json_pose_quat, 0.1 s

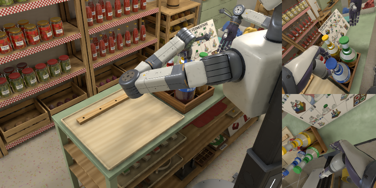R 576 -223 270, -58 75 -33, 37 -13 -92, 96, tips 15 -12 123, 21 106 124, 4 106 125, -13 107 122, -28 104 102. L 449 86 286, -3 -20 -98, -94 33 -3, 37, tips 14 -20 124, 24 -73 126, 6 -71 125, -10 -44 56, -22 -42 51. Base. Camera -550 753 963, 74 -30 -61, -37 -93 0
{"right": {"position": [0.576, -0.223, 0.270], "rotation": [0.562, -0.741, -0.343, 0.127], "gripper": 0.096, "thumb": [0.015, -0.012, 0.123], "index": [0.021, 0.106, 0.124], "middle": [0.004, 0.106, 0.125], "ring": [-0.013, 0.107, 0.122], "little": [-0.028, 0.104, 0.102]}, "left": {"position": [0.449, 0.086, 0.286], "rotation": [0.071, 0.573, -0.813, 0.070], "gripper": 0.037, "thumb": [0.014, -0.020, 0.124], "index": [0.024, -0.073, 0.126], "middle": [0.006, -0.071, 0.125], "ring": [-0.010, -0.044, 0.056], "little": [-0.022, -0.042, 0.051]}, "base": [0.000, 0.000, 0.000]}

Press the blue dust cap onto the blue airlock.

{"right": {"position": [0.576, -0.223, 0.269], "rotation": [0.562, -0.742, -0.343, 0.128]}, "left": {"position": [0.449, 0.086, 0.283], "gripper": 0.022, "thumb": [0.018, -0.051, 0.115], "index": [0.022, -0.054, 0.120], "middle": [0.006, -0.058, 0.121], "ring": [-0.011, -0.043, 0.055]}}
